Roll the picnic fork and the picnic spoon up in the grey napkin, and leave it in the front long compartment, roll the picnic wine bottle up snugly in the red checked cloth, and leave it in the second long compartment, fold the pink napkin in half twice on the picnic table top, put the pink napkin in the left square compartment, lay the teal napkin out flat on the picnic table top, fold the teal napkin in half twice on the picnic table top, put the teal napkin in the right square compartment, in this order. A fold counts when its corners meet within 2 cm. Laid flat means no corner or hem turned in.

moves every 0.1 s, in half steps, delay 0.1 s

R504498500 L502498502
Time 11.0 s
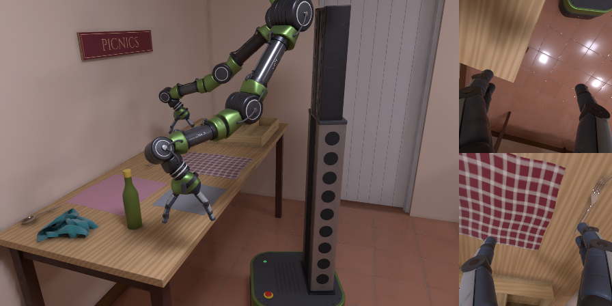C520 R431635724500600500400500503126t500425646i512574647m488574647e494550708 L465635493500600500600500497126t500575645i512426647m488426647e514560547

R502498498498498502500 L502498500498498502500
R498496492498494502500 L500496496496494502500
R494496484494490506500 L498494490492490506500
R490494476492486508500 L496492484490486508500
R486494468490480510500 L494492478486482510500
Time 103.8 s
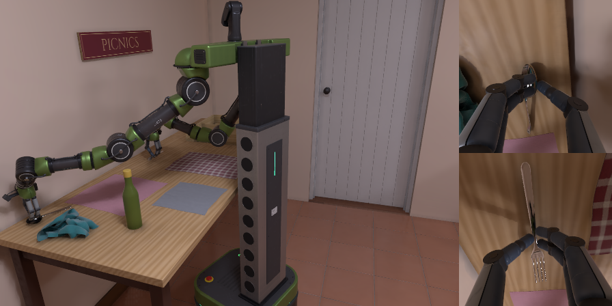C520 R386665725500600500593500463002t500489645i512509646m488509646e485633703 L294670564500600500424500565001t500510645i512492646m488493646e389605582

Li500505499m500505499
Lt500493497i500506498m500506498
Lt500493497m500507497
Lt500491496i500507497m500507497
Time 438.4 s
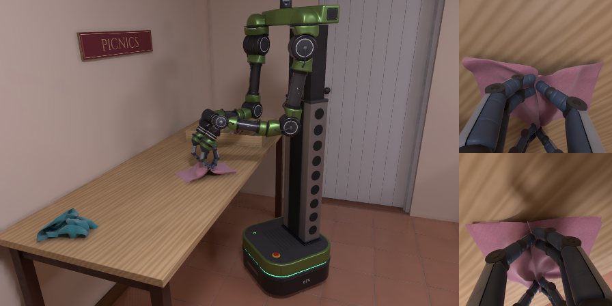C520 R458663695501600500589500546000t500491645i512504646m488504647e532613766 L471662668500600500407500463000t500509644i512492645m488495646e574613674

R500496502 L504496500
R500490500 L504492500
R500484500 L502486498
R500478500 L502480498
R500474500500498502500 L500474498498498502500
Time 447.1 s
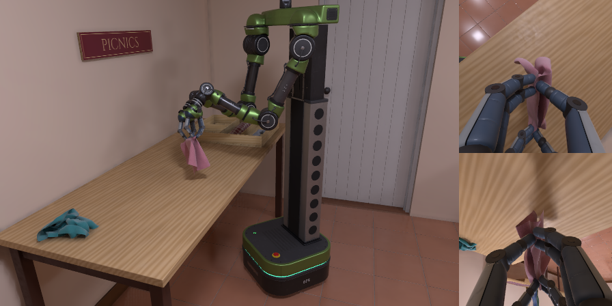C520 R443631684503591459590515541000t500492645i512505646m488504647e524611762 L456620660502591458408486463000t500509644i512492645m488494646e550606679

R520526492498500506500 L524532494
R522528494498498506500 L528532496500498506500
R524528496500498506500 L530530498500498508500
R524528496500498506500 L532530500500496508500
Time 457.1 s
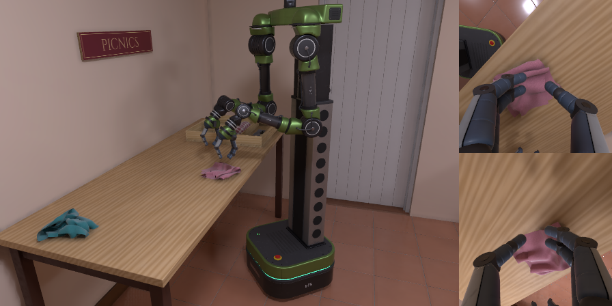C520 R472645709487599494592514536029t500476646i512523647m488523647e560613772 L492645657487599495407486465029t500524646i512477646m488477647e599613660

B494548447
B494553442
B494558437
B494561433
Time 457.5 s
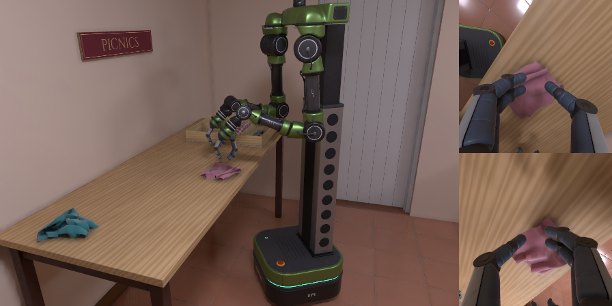C520 R481645708486599497597514520029t500476646i512523647m488523647e579613755 L491645654486599497403486481029t500524646i512477646m488477647e597613638

B493564430
B493567427
B494569424
B494570423
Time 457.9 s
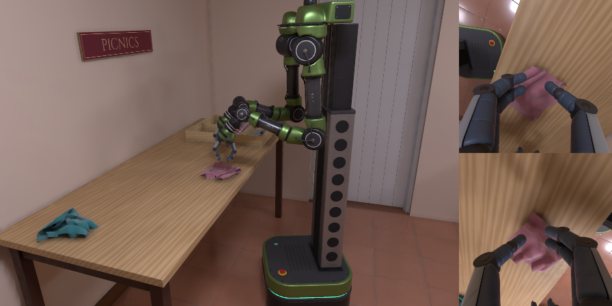C520 R491645705486599500599514498029t500476646i512523647m488523647e597613729 L490645650486599500401486503029t500524646i512477646m488477647e590613611

B493570423
B493570424
B494569425
B494568426
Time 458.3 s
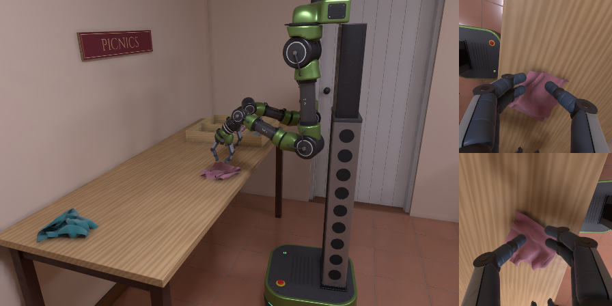C520 R501645699486599503596514475029t500476646i512523647m488523647e610613698 L487645646487599504404486526029t500524646i512477646m488477647e576613585

B493565428
B493562432
B494558437
B494554441
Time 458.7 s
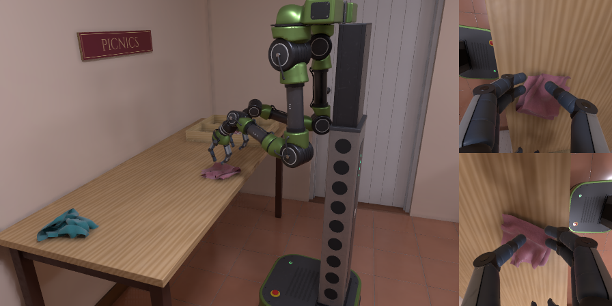C520 R509645692487599506588514455029t500476646i512523647m488523647e615613669 L484645643488599507412486545029t500524646i512477646m488477647e558613566

B495549446
B495544452
B495538458
B496532465
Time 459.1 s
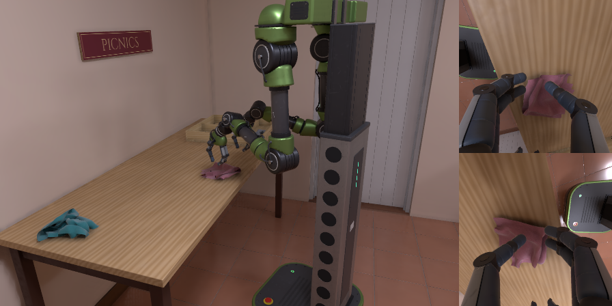C520 R514645686488599508580514442029t500476646i512523647m488523647e615613647 L481646641489599509420486559029t500524646i512477646m488477647e543613554

B497525472
B497518479
B498512487
hold
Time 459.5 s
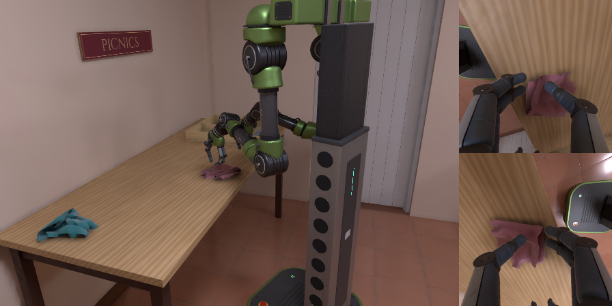C520 R516645683489599509575514436029t500476646i512523647m488523647e614613638 L479646641490599509425486565029t500524646i512477646m488477647e536613549

hold
hold
hold
hold
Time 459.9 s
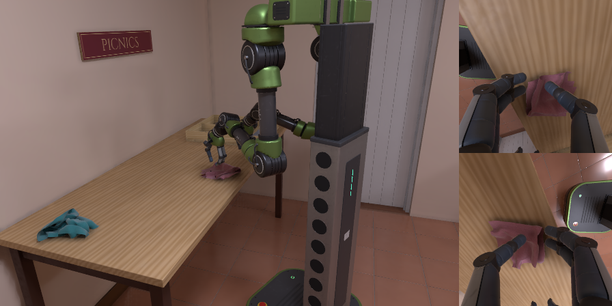C520 R516645683489599509575514436029t500476646i512523647m488523647e614613638 L480646641490599509425486565029t500524646i512477646m488477647e536613549

hold
R498504494t500497500i500503500m500503500 L504504504t500503500i500497500m500497500
R494510492 L508510512500502498500t500512500i500488500m500488500
R490518490498498502500 L514516526502504498500t500513500i500487500m500487500
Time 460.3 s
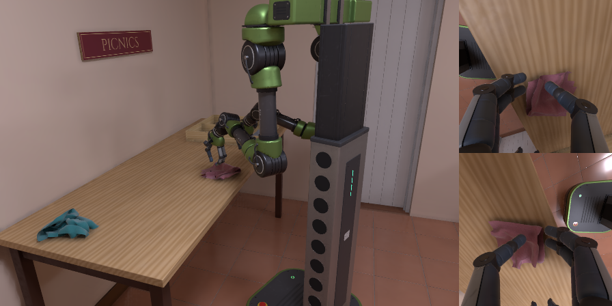C520 R516645682489599509575514436032t500475646i512524647m488524647e614613638 L480646641490599509425486565032t500525646i512476646m488476647e535613550

R486524486496498502500 L518522534502504496500
R484530482496498504500 L522528540502504494500
R482534478496498504500 L522532542504506494500t500502500
R484534478496498504500 L520534540504506494500
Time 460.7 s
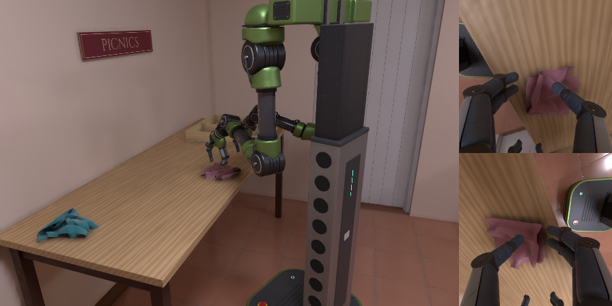C520 R513650680488599507576514436035t500473646i512526647m488525647e613613638 L483650647492599510427488567055t500537646i512465646m488465647e533613553

R486534480494498504500 L520536536504506494500
R488534484 L518534532504506494500
R488534486494498504500 L516534528504506494500
R490534488 L512532522504506494500
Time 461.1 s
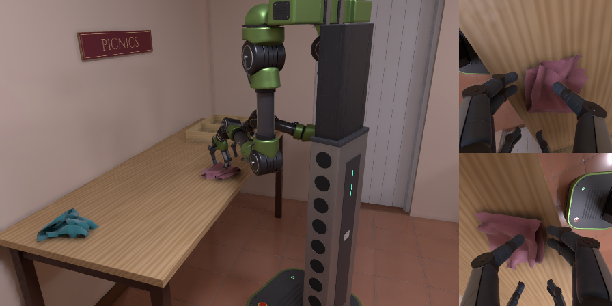C520 R510656677486599504576514436035t500473646i512526647m488526647e613613638 L486656654496599512429489569056t500537646i512464646m488464647e532614555

R492534490496498504500 L508532516502506494500
R496534494496498502500 L506532510502506494500
R498532496 L504532506
R500532498 L502532502
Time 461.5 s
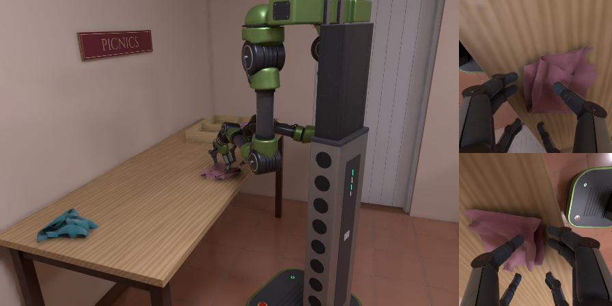C520 R509662676484599502577513437035t500473646i512526647m488526647e613613638 L487662656500599513431490571056t500537646i512464646m488464647e532614557

R500530498 L500532502
R502530498 L500530500
R500528498 L500528498
R502528498 L502526498
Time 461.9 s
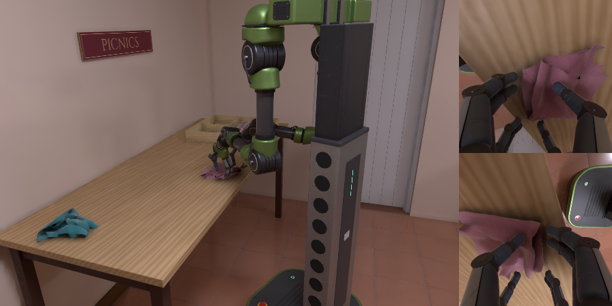C520 R509667676484599501577513437035t500473646i512526647m488526647e613613638 L487667657501599514431491572056t500537646i512464646m488464647e532614557

R500524498 L502524498
R502520498 L502520498
R500514498 L502514498
R502508500
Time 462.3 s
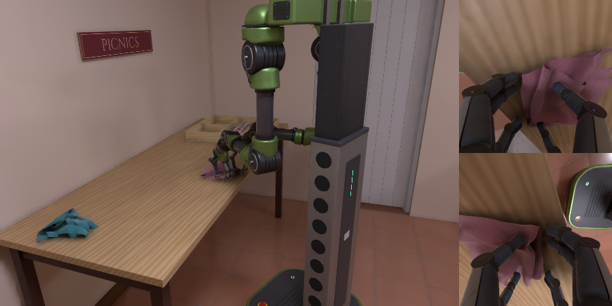C520 R508671676484599501577513437035t500473646i512526647m488526647e613613638 L487671657501599514431491572056t500537646i512464646m488464647e532614557

hold
L500500500
hold
hold
hold
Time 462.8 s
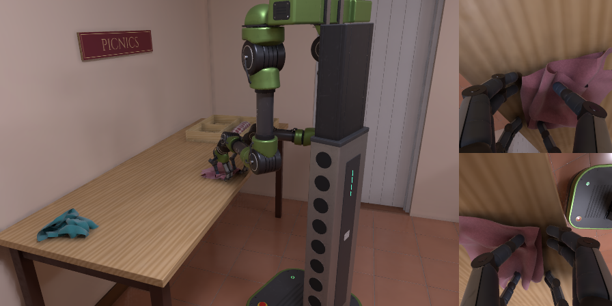C520 R509672676484599501577513437035t500473646i512525646m488526647e613613638 L487672657501599514431491572056t500537646i512464646m488464647e532614557

R500500500t500509500i500492500m500494499 L502500498t500491500i500508501m500509500
R500502500498500500500t500511500i500489500 L504500500t500488500i500512501m500512500
R498502502t500505500i500490500m500494500 L504502500t500488500i500512500m500512500
R498502502498498498500t500505500i500495500m500495500 L504502500500500498500t500492500i500512500m500511500
R498502502498498498500i500498500m500495500 Lt500494500i500506500m500506500
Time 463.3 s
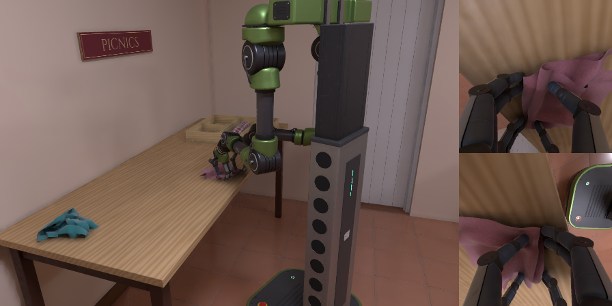C520 R508672676484599500577512437020t500481646i512516646m488520647e612613639 L488672657501599514431491572034t500526646i512474647m488475647e532614557

R498502502498498498500t500501500m500499500 L504502498t500495500i500505500m500504500
R498502502498500498500t500504498i500496499m500497499 Lt500496499i500502499m500503499
R498502502498500498500t500507497i500493498m500495498 L504502500t500493498i500505499m500505499
Rt500508497 L504502500500502500500t500492497i500506498m500506498
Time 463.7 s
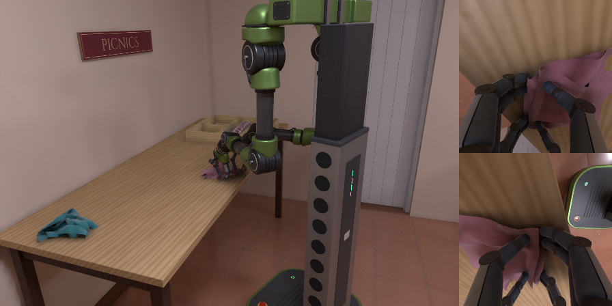C520 R508672677486599499577510437014t500484645i512514646m488516646e611613639 L488672657502599513431491572024t500521645i512479646m488480647e532614557

Lt500494498i500505499
Lm500503499
Rt500501500i500498500m500499500 Lt500500501i500500501m500501500
R502500498t500500501i500499500 Lt500501501m500500501
Rt500499501m500501501 Lt500502501i500499501m500499501
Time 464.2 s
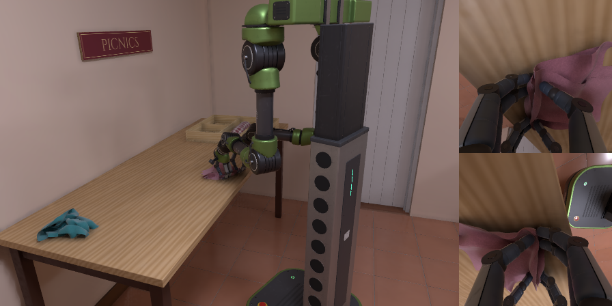C520 R508673677486599498577510437005t500490644i512510645m488513645e611613639 L488672657502599513432492572014t500515644i512484646m488485646e532614557

Rt500498501i500500501
hold
Rt500498501
Ri500501501m500501501
Lt500501501
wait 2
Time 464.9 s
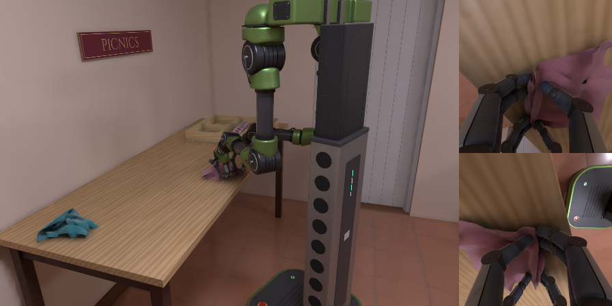C520 R508672677486599499577510437008t500487645i512510646m488515647e611613639 L488672657502599513431492572016t500517645i512484646m488484646e532614557

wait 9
Rt500502499i500499499m500498499 Lt500497499i500501500m500502500
Rt500505498i500496499m500495498 Lt500494498i500504499m500504499
Rt500508497i500494498m500493498 Lt500491496i500506498m500507498
Rm500494498 Lt500492497i500506498
